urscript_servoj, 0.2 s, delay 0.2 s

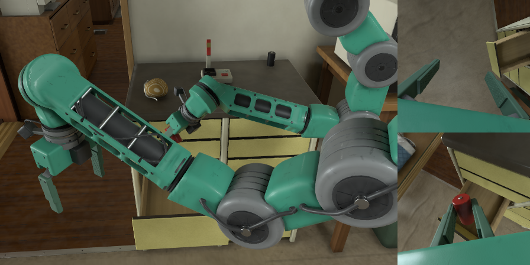R joints 14 -44 31 115 135 83 11, 360 -408 344, 42 -45 -78, -73 -68 0, 32. L joints -25 49 -12 81 117 156 -75, 545 -38 467, 1 -8 -100, -58 -81 6, 104. Torso joints 410. Base. Camera 341 516 953, -6 -83 -55, -100 7 0
servoj([0.2359, -0.7610, 0.5418, 2.0066, 2.3486, 1.4559, 0.1916]) # right
rq_move(178) # right
servoj([-0.4387, 0.8571, -0.2037, 1.4176, 2.0440, 2.7277, -1.3175]) # left
rq_move(0) # left
set_torso([0.410])
set_base([0.000, 0.000, 0.0000])

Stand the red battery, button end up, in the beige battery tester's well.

servoj([0.1592, -0.7733, 0.5203, 2.0555, 2.0145, 1.4618, 0.5146]) # right
rq_move(255) # right
servoj([-0.4390, 0.8569, -0.2037, 1.4180, 2.0446, 2.7264, -1.3163]) # left
